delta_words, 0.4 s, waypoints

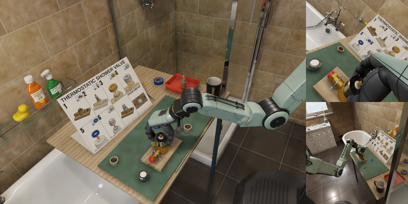R -33 764 652, 0 100 0, -91 0 42, 49, tips 19 20 149, 31 87 150, 9 88 150, -14 52 67. Camera 1691, -6 65 76, 100 9 0

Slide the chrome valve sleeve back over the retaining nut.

R right 1 down 5 close 15t502524496i499488497m500489497r500500500
